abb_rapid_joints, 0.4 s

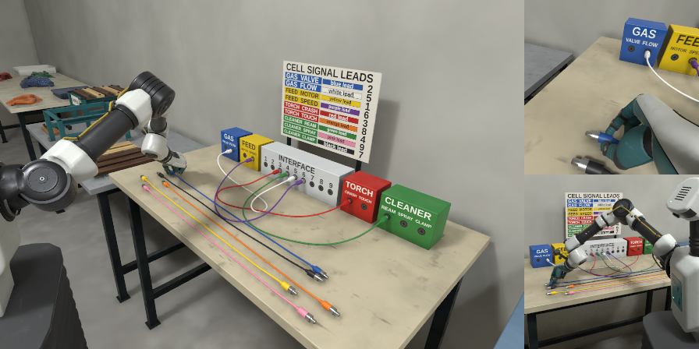R joints -31 131 88 -115 28 -44, 567 -508 17, 48 15 -87, 30 -95 0, 2, tips 15 35 124, 16 59 125, 7 45 63, -10 42 56, -22 42 51. Torso joints 217. Base. Camera -737 -352 587, 84 -36 -42, -39 -92 1
MoveAbsJ [-31.0,131.2,87.7,-115.2,28.0,-44.0], vmax, fine, tool0;
g_MoveTo 1.7;
Set_thumb [15.4,35.3,123.7];
Set_index [16.2,58.6,125.0];
Set_middle [6.6,45.4,62.9];
Set_ring [-10.0,42.4,56.2];
Set_little [-21.9,42.1,51.1];
Set_torso [217.4];
Set_base [0.0,0.0,0.0];

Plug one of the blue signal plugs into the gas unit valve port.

MoveAbsJ [-23.8,128.9,89.4,-109.5,34.5,-50.8], vmax, fine, tool0;
g_MoveTo 0.1;
Set_thumb [19.2,57.1,114.7];
Set_index [19.8,37.1,115.9];
Set_middle [6.5,44.7,63.6];
Set_ring [-10.4,41.9,56.7];
Set_little [-21.6,42.2,51.2];
Set_base [-0.1,-0.1,0.0];
